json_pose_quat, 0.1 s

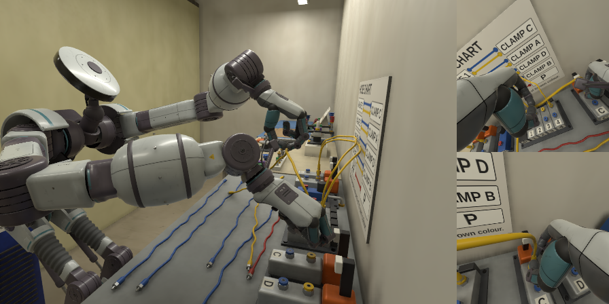R 1026 -290 102, 26 37 -89, 82 -58 0, 0, tips 24 42 133, 27 69 136, 9 56 78. L 944 -119 270, 7 2 -100, -99 -7 -8, 0, tips 25 -48 134, 28 -66 137, 9 -56 79. Base. Camera 1027 -892 433, -30 93 -22, 95 32 1
{"right": {"position": [1.026, -0.290, 0.102], "rotation": [0.106, -0.863, -0.449, -0.206], "gripper": 0.000, "thumb": [0.024, 0.042, 0.133], "index": [0.027, 0.069, 0.136], "middle": [0.009, 0.056, 0.078]}, "left": {"position": [0.944, -0.119, 0.270], "rotation": [0.032, -0.731, 0.681, -0.021], "gripper": 0.000, "thumb": [0.025, -0.048, 0.134], "index": [0.028, -0.066, 0.137], "middle": [0.009, -0.056, 0.079]}, "base": [0.000, 0.000, 0.000]}

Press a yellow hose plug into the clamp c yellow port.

{"right": {"position": [1.030, -0.290, 0.093], "rotation": [0.103, -0.863, -0.448, -0.208], "thumb": [0.025, 0.047, 0.131], "index": [0.028, 0.064, 0.133]}, "left": {"position": [0.951, -0.118, 0.265], "rotation": [0.034, -0.731, 0.681, -0.024], "thumb": [0.025, -0.056, 0.130], "index": [0.029, -0.057, 0.131], "middle": [0.009, -0.055, 0.079]}}
